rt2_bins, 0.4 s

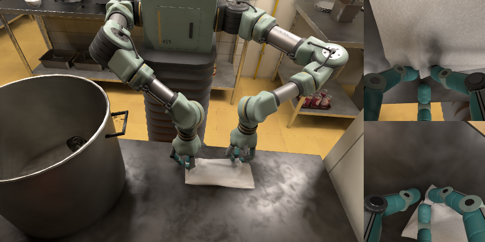R 477 72 15, 0 0 -100, -2 100 0, 13, tips 0 -15 146, 13 7 146, -13 7 146. L 431 264 15, 1 0 -100, 47 -89 1, 20, tips 0 18 146, 15 -9 146, -15 -9 146. Camera 960 82 693, -72 -4 -70, -9 100 3

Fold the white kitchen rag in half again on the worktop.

0 131 129 128 128 128 128 255 128 132 128 128 129 128 131 126 128 130 124 128 128 128 128 244 128 123 128 124 130 128 132 130 128
